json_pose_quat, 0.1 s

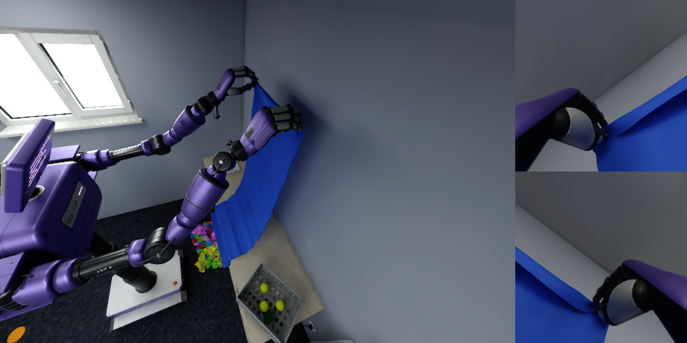R 1182 -230 2086, 100 0 -8, 8 0 100, 3, tips 27 72 217, 38 101 222, 7 103 220, -22 92 213, -48 95 191. L 1182 251 2085, 100 0 -8, -8 0 -100, 1, tips 27 -85 214, 37 -113 220, 7 -110 221, -22 -106 213, -48 -109 191. Camera 765 -797 2450, 31 64 -70, 93 -37 8
{"right": {"position": [1.182, -0.230, 2.086], "rotation": [0.478, 0.519, 0.521, 0.480], "gripper": 0.003, "thumb": [0.027, 0.072, 0.217], "index": [0.038, 0.101, 0.222], "middle": [0.007, 0.103, 0.220], "ring": [-0.022, 0.092, 0.213], "little": [-0.048, 0.095, 0.191]}, "left": {"position": [1.182, 0.251, 2.085], "rotation": [0.479, -0.519, 0.520, -0.482], "gripper": 0.001, "thumb": [0.027, -0.085, 0.214], "index": [0.037, -0.113, 0.220], "middle": [0.007, -0.110, 0.221], "ring": [-0.022, -0.106, 0.213], "little": [-0.048, -0.109, 0.191]}}

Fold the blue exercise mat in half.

{"right": {"position": [1.209, -0.234, 2.042], "rotation": [0.469, 0.534, 0.527, 0.467], "gripper": 0.000, "thumb": [0.029, 0.099, 0.207], "index": [0.036, 0.077, 0.213], "middle": [0.007, 0.094, 0.216]}, "left": {"position": [1.209, 0.253, 2.042], "rotation": [0.467, -0.536, 0.527, -0.466], "gripper": 0.000, "thumb": [0.030, -0.102, 0.207], "index": [0.036, -0.100, 0.216], "middle": [0.007, -0.100, 0.216]}}
